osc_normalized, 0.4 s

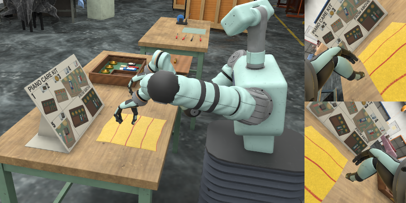R 529 -113 129, 3 0 -100, 100 -3 3, 38, tips 13 14 104, 18 65 105, 3 65 106. L 515 108 107, 1 0 -100, -100 0 -1, 38, tips 12 -14 104, 18 -64 105, 4 -65 105. Base. Camera 224 1110 725, 17 -88 -45, -98 -21 4

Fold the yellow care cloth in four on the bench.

[-0.092, 0.075, -0.246, -0.009, -0.013, 0.021, 0.06, 0.000, 0.000, 0.000, 0.000, 0.000, 0.000, 0.000, 0.000, 0.000, 0.019, -0.046, -0.135, 0.000, -0.014, -0.014, 0.07, 0.000, 0.000, 0.000, 0.000, 0.000, 0.000, 0.000, 0.000, 0.000, 0.000, 0.000, 0.000]
